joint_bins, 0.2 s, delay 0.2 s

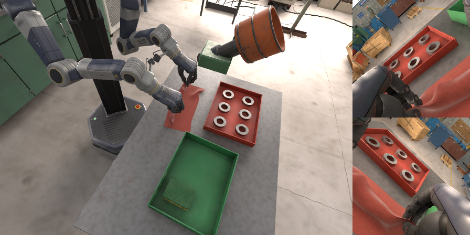R joints -25 48 -29 61 27 -57 -7, 520 232 922, 9 15 -98, 54 83 17, 0, tips 16 41 123, 23 55 125, 7 55 124, -11 43 56, -22 42 51. L joints 67 -9 -48 126 -22 -73 17, 398 355 923, 15 14 -98, -73 -65 -20, 0, tips 13 -34 125, 25 -47 124, 1 -50 126, -10 -43 56, -22 -41 51. Torso joints 610. Camera 924 19 1511, -50 28 -82, 40 92 7

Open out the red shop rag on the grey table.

139 111 127 161 125 119 129 0 128 128 128 128 128 128 128 128 128 128 128 128 128 128 128 132 100 123 143 108 134 124 0 128 128 128 128 128 128 128 128 128 128 128 128 128 128 128 128
